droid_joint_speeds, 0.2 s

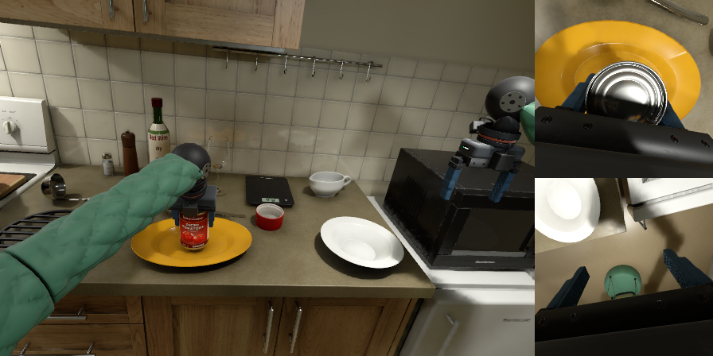R joints 81 34 -58 84 78 -116 46, 892 -216 265, 0 0 -100, 0 -100 0, 110. L joints 76 44 -70 74 68 -78 27, 1018 402 80, 34 0 -94, 0 -100 0, 75. Torso joints 686. Camera 350 313 538, 89 -12 -43, -8 -99 10

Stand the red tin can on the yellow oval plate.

[0.00, 0.00, 0.00, 0.00, 0.00, 0.00, 0.00, 0.00, -0.02, 0.00, 0.00, 0.00, -0.01, 0.02, 0.00, 0.46, 0.000]
